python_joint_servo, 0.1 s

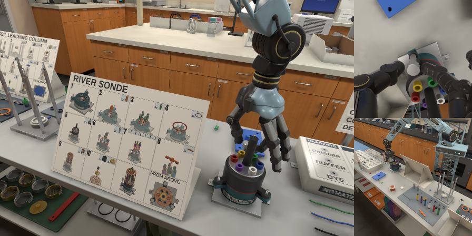R joints 36 52 -25 92 30 43 56, 497 -585 129, 0 0 -100, -66 -75 0, 29, tips 0 -27 176, 30 99 174, 0 25 178, -30 102 173. Torso joints 604. Base. Camera 3 -413 480, 86 6 -51, 11 -99 6
arm.servo_j([0.629, 0.912, -0.442, 1.603, 0.525, 0.745, 0.977])
arm.gripper.move(0.029)
arm.move_thumb(0.000, -0.027, 0.176)
arm.move_index(0.030, 0.099, 0.174)
arm.move_middle(0.000, 0.025, 0.178)
arm.move_ring(-0.030, 0.102, 0.173)
torso.move(0.604)
base.move(0.000, 0.000, 0.000)

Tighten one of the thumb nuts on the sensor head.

arm.servo_j([0.656, 0.904, -0.403, 1.602, 0.480, 0.734, 0.841])
arm.move_thumb(0.000, -0.027, 0.175)
arm.move_index(0.030, 0.119, 0.162)
arm.move_ring(-0.030, 0.118, 0.163)
